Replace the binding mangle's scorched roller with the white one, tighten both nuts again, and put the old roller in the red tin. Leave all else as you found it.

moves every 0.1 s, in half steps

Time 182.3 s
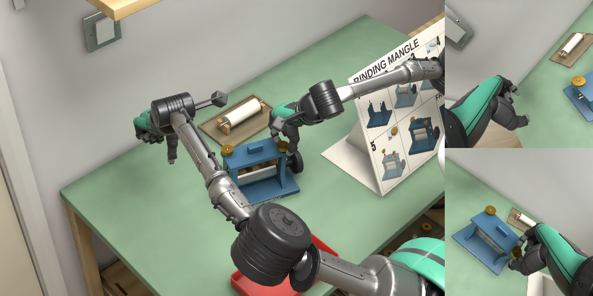C545 R536754510502600499450501587019t516523624i515571625m506543574r490540566l479539560e626711526 L472739492500600500544500410032t515485624i515421625m506456574r490460566l478461560e520693395

R500500500503556501500
R502500499502532499500
hold
hold
R500500500
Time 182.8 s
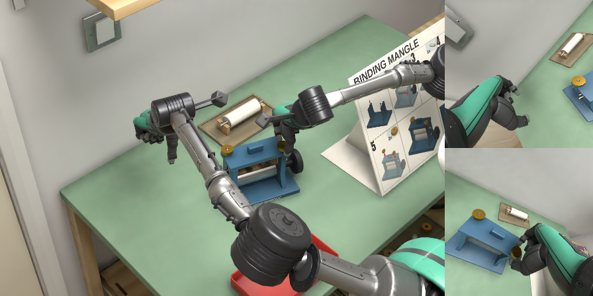C545 R536754510502600500469501595019t516523624i515571625m506543574r490540566l479539560e621710522 L472739492500600500544500410032t515485624i515421625m506456574r490460566l478461560e520693395

hold
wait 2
Rt500501500
Rt500505500i500495500
hold
Rt499505500
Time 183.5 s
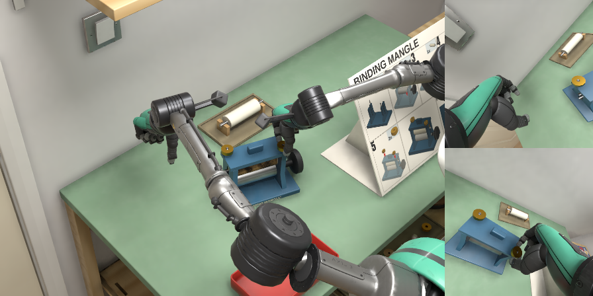C545 R536754510502600500468501595015t516526625i515568625m506543574r490540566l479539560e621710522 L472739492500600500544500410032t515485624i515421625m506456574r490460566l478461560e520693395

R500498500t499499500i500495500
Rt500502500i500499500
Rt500506499i500495499m500500499r500500499l500500499
Rt501511497i501491497m500500497r500500497l500500497
Rt501513497i502489497l501500497
Rm500500497r500500497
Rt500513497i501489497m500500497r500500497l501501497
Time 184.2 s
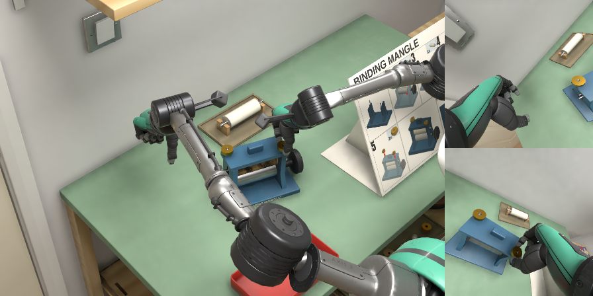C545 R536754510502600500468501595012t516527624i516565625m506544571r490540563l479539557e621710522 L472739492500600500544500410032t515485624i515421625m506456574r490460566l478461560e520693395

Rm500500497
Rm500500497r500500497l500500498
Rm500500497r500500497l500500498
hold
Rm500500497r500501497l500501498
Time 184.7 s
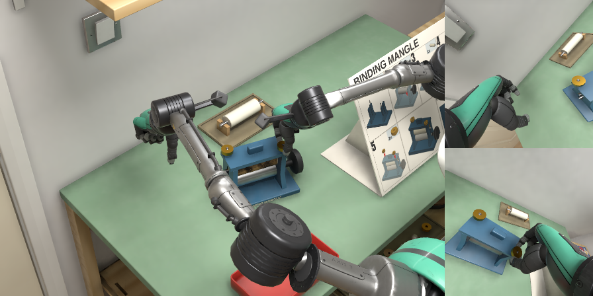C545 R535754510502600500468501595012t515527625i515565625m507544566r490540559l479540553e621710522 L472739492500600500544500410032t515485624i515421625m506456574r490460566l478461560e520693395

hold
hold
Rm500501498r499501499l500501499
hold
hold
Rr500502499
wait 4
R500498500500492500500
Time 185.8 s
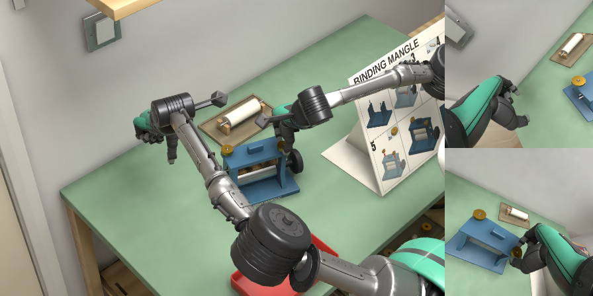C545 R535754510502600500468501595013t515527625i515565625m507545563r490543556l478541551e621710522 L472739492500600500544500410032t515485624i515421625m506456574r490460566l478461560e520693395

R500498500498470501500
R502500499498448501500
R503500501498438501500
R503498501498436501500
R500498500498436501500
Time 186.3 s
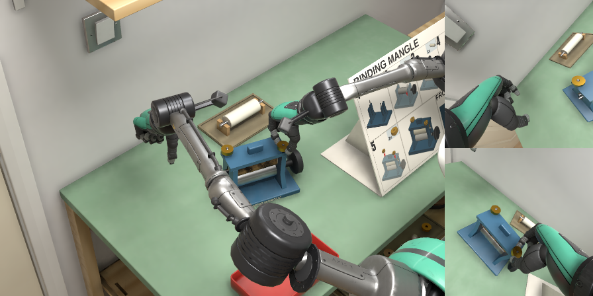C545 R536754510502600500432501573012t516528625i515565625m507545563r490543556l478541551e629712528 L472739492500600500544500410032t515485624i515421625m506456574r490460566l478461560e520693395

R500500500500436500500
R502500499498434501500
R502498499498434501500
R500498500498444501500
R500498500498468501500
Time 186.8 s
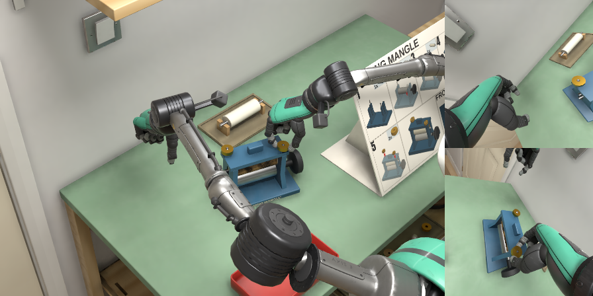C545 R536754510502600501403502525011t516528624i515565625m507545563r490543556l478541551e638717534 L472739492500600500544500410032t515485624i515421625m506456574r490460566l478461560e520693395

R500498500498488501500
hold
hold
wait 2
Rt498511497i502488497
R502496499
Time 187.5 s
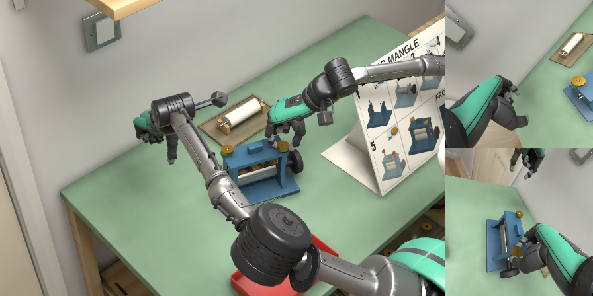C545 R536754510502600500402502520011t516528624i515565625m507545563r490543556l478541551e638718534 L472739492500600500544500410032t515485624i515421625m506456574r490460566l478461560e520693395

hold
hold
R502496499
R502494499
R502498499
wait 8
Rt501511497i502489497
hold
hold
R500500500
hold
hold
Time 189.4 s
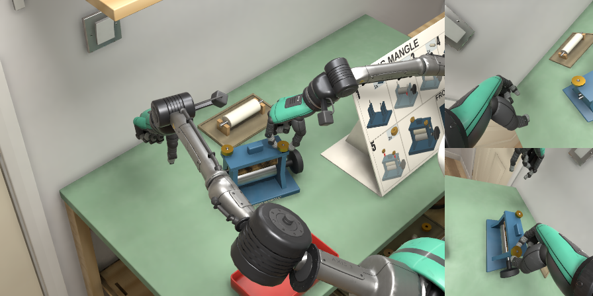C545 R536753510502600500402502520013t516528625i515566626m507545563r490543556l478541551e638718534 L472739492500600500544500410032t515485624i515421625m506456574r490460566l478461560e520693395

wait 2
Rt500507498i501493498
Rt500502500i500498500
Rt500499500i500501500
Rt500499500i500501500
Rt500498500i500502500
Rt500498500i500502500
Rt500496500i500504500
Ri500503500m500499503r500498502l500499501
Rm500499507r500499503l500499503
Rm500498507r500498506l501498506
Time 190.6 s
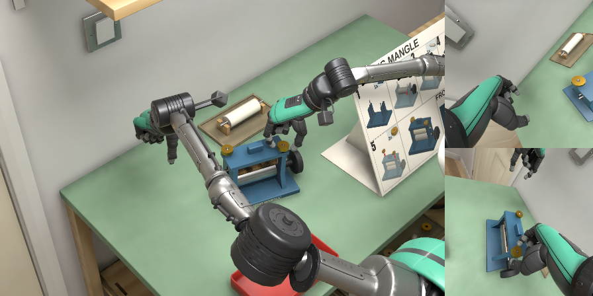C545 R536754510502600500402502520019t515523624i515571626m507543567r490542558l478540553e638718534 L472739492500600500544500410032t515485624i515421625m506456574r490460566l478461560e520693395

Rm500500506r500499504l501499505
Rm500500505l500500503
Rr500500502l500500503
Rl500500502
Rr500500502
Rr500500502l500500501
Rr500500502
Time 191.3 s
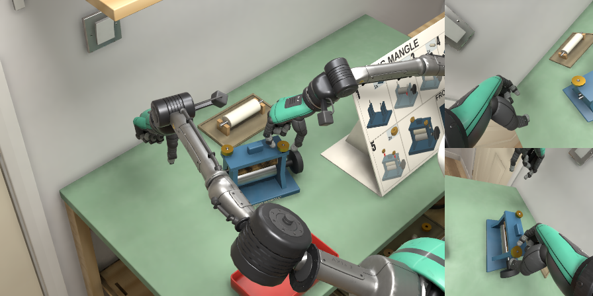C545 R536754510502600500402502520019t515523624i515571626m507543573r490541565l479539559e638718534 L472739492500600500544500410032t515485624i515421625m506456574r490460566l478461560e520693395

hold
Rm499501501r500499501
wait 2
R500498500500508500500
R500500500500530500500
R502500499502552499500
R500500500502562499500
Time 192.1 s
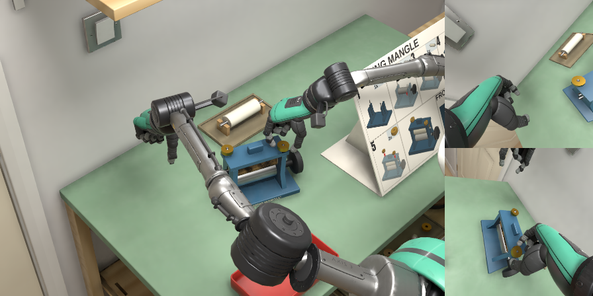C545 R536754510502600500408502539020t515523624i515571626m506544574r490540566l479539559e636716533 L472739492500600500544500410032t515485624i515421625m506456574r490460566l478461560e520693395

R500498500502564499500
R500498500502564499500
R500498500503564501500
R499500498502564499500
R500500500502564499500
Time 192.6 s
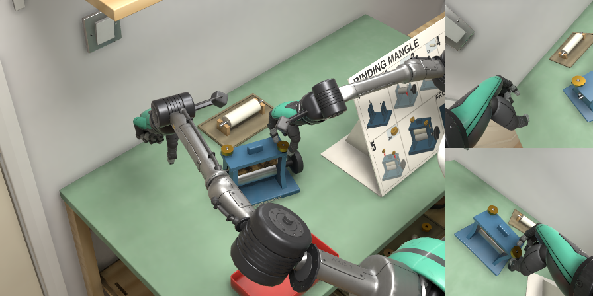C545 R536754510502600499445501584020t515523624i515572626m506544574r490540566l479539559e626711526 L472739492500600500544500410032t515485624i515421625m506456574r490460566l478461560e520693395

R500498500502556499500
R502498499502532499500
R501500497500510500500
hold
hold
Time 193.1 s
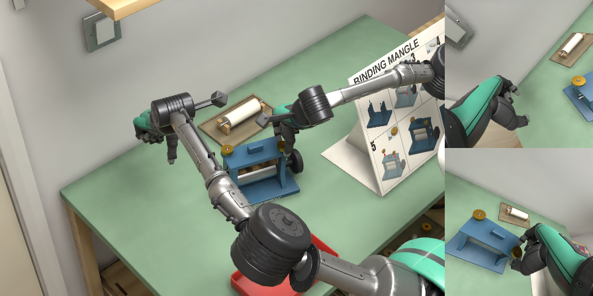C545 R536754510502600499469501595020t516523624i515571626m506544574r490540566l479539559e621710522 L472739492500600500544500410032t515485624i515421625m506456574r490460566l478461560e520693395

hold
hold
R501498502
hold
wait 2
Rt500504500i500495500
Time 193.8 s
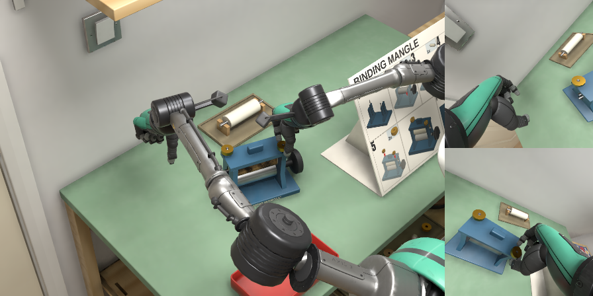C545 R536753510502600499468501595020t516523624i515571626m506544574r490540566l479539559e621710522 L472739492500600500544500410032t515485624i515421625m506456574r490460566l478461560e520693395

Rt500505500i500494500
Rt500505500i500494500
Rt499500500i500494500
Rt500502499i500497499
Rt500506499i501493498m500500499r500500499
Rt500511498i501490497m500500497r500500497l500500497
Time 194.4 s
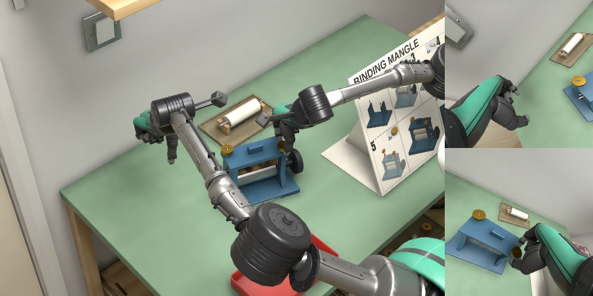C545 R536753510502600499468501595014t515526625i516565626m506544574r490540565l479539559e621710522 L472739492500600500544500410032t515485624i515421625m506456574r490460566l478461560e520693395

Rt500513497i501488496l501500497
Rm500500497r500500497
Ri502488497m500500497r500500497l501501498
Rt501512497m500500497l500500498
Rm500500497r500500497l500500498
Rm500500497l500500498
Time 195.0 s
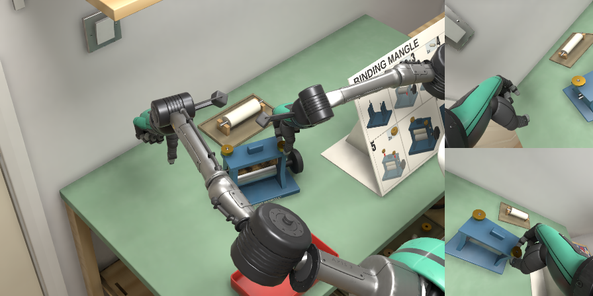C545 R536753510502600499468501595013t516527624i516565626m506544569r490540560l479540555e621710522 L472739492500600500544500410032t515485624i515421625m506456574r490460566l478461560e520693395

Rm500500497r500501497l500501498
hold
Rm500500497l500501498
Rr500501499
hold
Rm500501499r499501499l500501499
